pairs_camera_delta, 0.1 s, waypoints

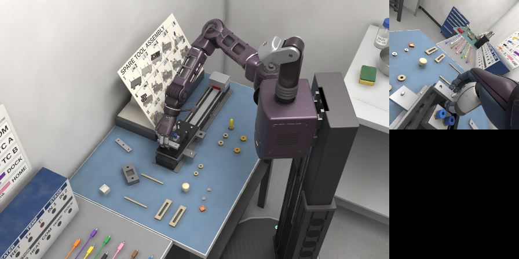R -98 48 1849, 1 67 74, -48 65 -59, 24, tips 12 21 104, 20 57 105, 6 57 105, -9 34 53, -18 34 48. Base. Camera 2391, -2 -66 -75

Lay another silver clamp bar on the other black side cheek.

position x=+0 y=-5 z=-6 rotation rx=+0.7 ry=-0.3 rz=+0.1 grip=+1 thumb thumb_x=+0 thumb_y=+0 thumb_z=+0 index index_x=+1 index_y=-1 index_z=+0 middle middle_x=+0 middle_y=+1 middle_z=+1 ring ring_x=+0 ring_y=+0 ring_z=+2 little little_x=+0 little_y=+0 little_z=+1 | base forward=+0 left=+0 turn_left=+0.0
